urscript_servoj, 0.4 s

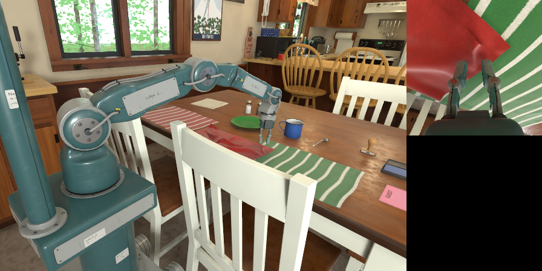R joints 107 67 46 0 67 -53, -187 -663 809, 0 0 -100, -81 -58 0, 19. Base. Camera -585 248 1232, 58 -71 -39, -77 -64 3
servoj([1.8727, 1.1711, 0.7998, -0.0034, 1.1724, -0.9251])
rq_move(187)
set_base([0.000, 0.000, 0.0000])

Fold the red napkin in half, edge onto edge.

servoj([1.8828, 1.1955, 0.8391, -0.0036, 1.1084, -0.9350])
set_base([0.000, 0.000, 0.0001])
